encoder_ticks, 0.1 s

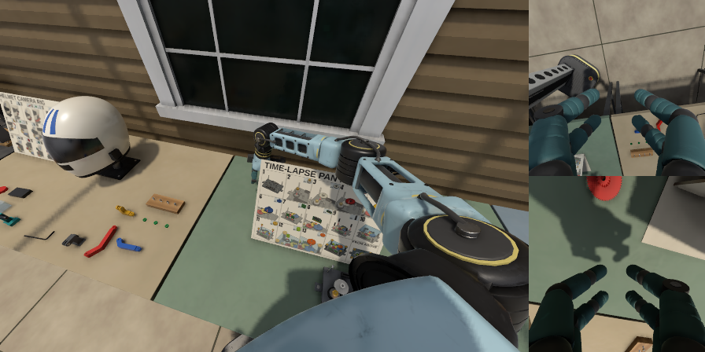R joints 65 39 -77 60 -99 70 48, 587 -276 81, 8 14 -99, -87 48 0, 22, tips 19 -19 132, 19 19 132, -19 19 132, -19 -19 131. L joints 96 120 -68 126 -75 113 44, 236 472 372, 0 0 -100, 82 57 0, 40, tips 19 28 131, 19 -28 131, -19 -28 131, -19 27 131. Torso joints 797. Base. Head -30 48. Camera 121 -39 676, 58 -33 -74, -50 -87 0
2785,2489,1170,2729,923,2846,2592,22,19,-19,132,19,19,132,-19,19,132,-19,-19,131,3137,3413,1279,3484,1191,3336,2545,40,19,28,131,19,-28,131,-19,-28,131,-19,27,131,797,0,0,2048,1707,2594

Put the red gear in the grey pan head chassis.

2760,2572,1179,2744,947,2845,2523,22,19,-19,132,19,19,132,-19,19,132,-19,-19,131,3136,3412,1279,3484,1190,3336,2546,40,19,28,131,19,-28,131,-19,-28,131,-19,29,131,797,0,0,2048,1707,2594
